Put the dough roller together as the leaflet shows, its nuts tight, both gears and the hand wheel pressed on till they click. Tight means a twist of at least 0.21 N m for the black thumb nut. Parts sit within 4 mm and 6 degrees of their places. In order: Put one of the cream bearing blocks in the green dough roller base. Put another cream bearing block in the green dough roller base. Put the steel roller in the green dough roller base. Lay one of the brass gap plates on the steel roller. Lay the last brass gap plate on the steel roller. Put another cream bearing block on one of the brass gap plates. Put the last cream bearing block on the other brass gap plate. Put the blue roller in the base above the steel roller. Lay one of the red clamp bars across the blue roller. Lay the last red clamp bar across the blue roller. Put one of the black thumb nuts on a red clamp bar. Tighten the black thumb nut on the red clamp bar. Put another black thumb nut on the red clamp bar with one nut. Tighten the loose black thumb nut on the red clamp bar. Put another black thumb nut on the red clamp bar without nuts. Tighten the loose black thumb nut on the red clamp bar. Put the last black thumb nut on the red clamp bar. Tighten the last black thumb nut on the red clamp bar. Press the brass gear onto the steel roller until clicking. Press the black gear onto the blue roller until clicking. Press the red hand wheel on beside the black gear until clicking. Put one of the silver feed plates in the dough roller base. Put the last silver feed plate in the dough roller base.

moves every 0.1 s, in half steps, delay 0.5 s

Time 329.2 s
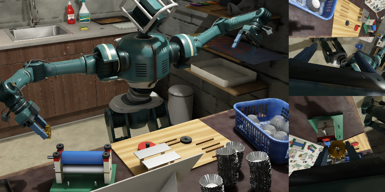C525 R408670527560580501495502600049e380632601 L617628655450579465428439468110e609614734

R524520469
R526508466
R518500476
hold
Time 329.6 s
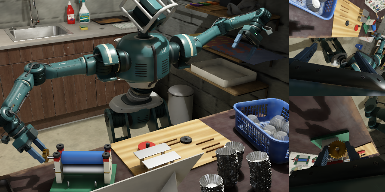C525 R405694525560580500500500600049e381634598 L617627655450579465427439468110e609614734

hold
hold
hold
hold
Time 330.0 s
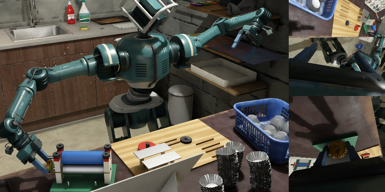C525 R410700519559581501500499600049e385637591 L617628655450579465427439468110e609614734

R500502500
R504502499
R506502499
R508500500
R511500502
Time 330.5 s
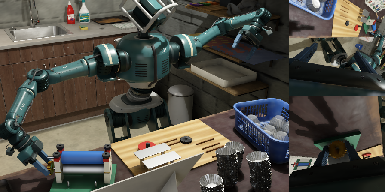C525 R411700518559581500500500600049e386637590 L617628655450579465427439468110e609614734

R513498502
hold
R506498499500500500500
hold
